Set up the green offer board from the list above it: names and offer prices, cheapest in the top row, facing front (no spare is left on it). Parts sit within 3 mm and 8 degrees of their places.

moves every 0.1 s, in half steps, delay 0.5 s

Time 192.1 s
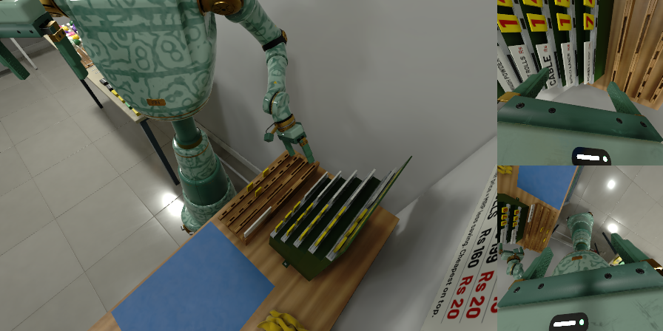C555 R403562349500600500400500503110e333513369 L543664372544579457463559571110e520607467

hold
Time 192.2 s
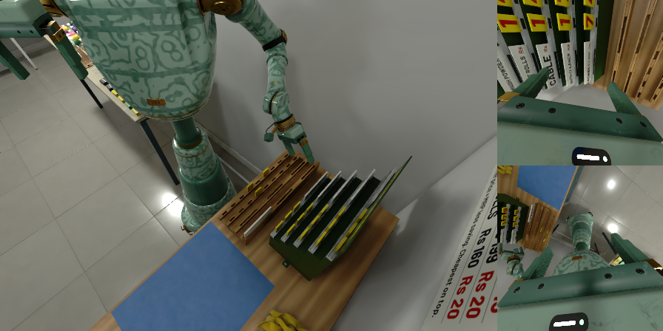C555 R403562349500600500400500503110e333513369 L543664372544579457463559571110e520607467

done
